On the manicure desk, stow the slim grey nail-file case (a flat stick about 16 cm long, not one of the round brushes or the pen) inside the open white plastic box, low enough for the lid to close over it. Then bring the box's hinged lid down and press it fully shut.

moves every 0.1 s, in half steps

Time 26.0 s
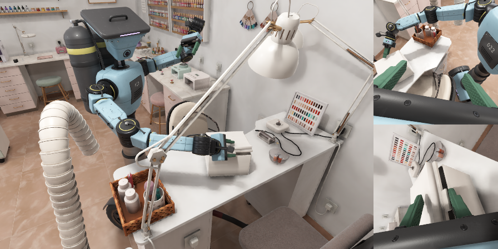C532 R550654440570549551502571430050e439621430 L496574547465562430426527561110e495592635

R501518498507500500500
R500512500504500501500
R500512500504500501500
R500514500
R500512500503500500500
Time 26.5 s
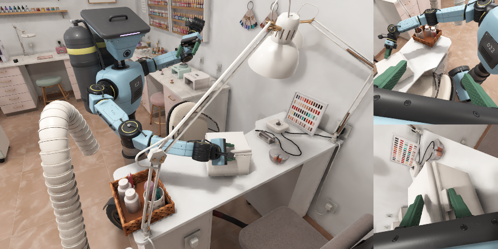C532 R550657440570547553502574433050e440624432 L496574547465562430426527561110e495592635

R500512500
R500514500
hold
hold
R500506500499500502513
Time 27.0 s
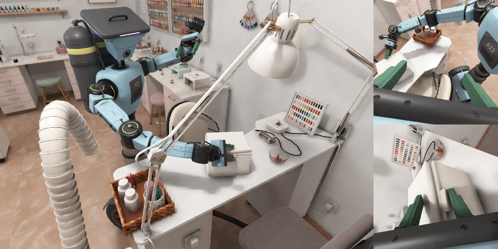C532 R550658440571545554503575434050e440625433 L496574547465562430426527561110e495592635

R498500499499500502523
R495492494
R487482488498500499518
R471474479
R461462469500500500511
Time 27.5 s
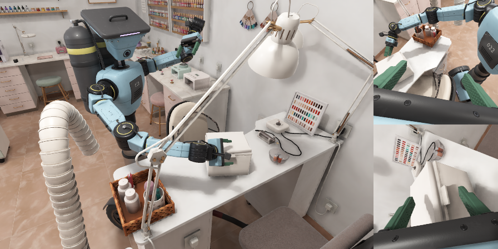C532 R546654437571546554502575433093e436624429 L496574547465562430426527561110e495592635

R464442471
R474424481500498500509
R484416488
R491420491502500501503
R495434494
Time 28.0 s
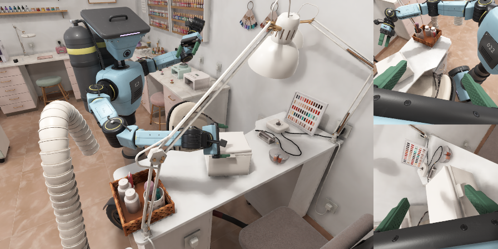C532 R540633432571546554502575434109e429615422 L496574547465562430426527561110e495592635

R497454498
R500478500
R500494500
hold
hold
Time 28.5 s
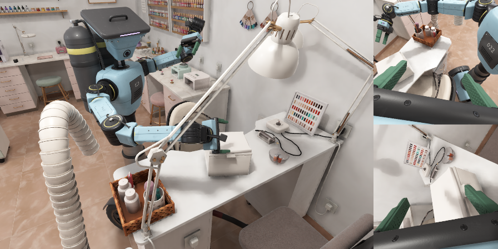C532 R540629432570546554502575434109e429612422 L496574547465562430426527561110e495592635

hold
hold
hold
hold
hold
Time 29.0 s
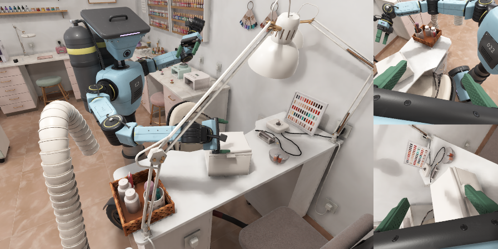C532 R540629432571546554502575434109e429612422 L496574547465562430426527561110e495592635

done
